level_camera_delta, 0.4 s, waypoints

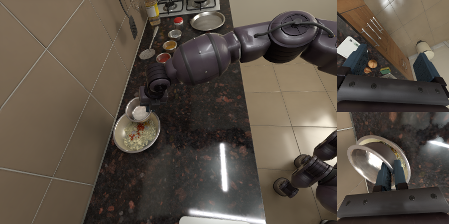R -161 494 336, -40 91 3, 90 39 21, 11. L 445 258 -151, 0 100 0, 62 0 -78, 94. Camera 619, -15 84 52, 98 17 0

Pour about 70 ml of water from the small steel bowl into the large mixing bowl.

R500503501487500502489 L500500500
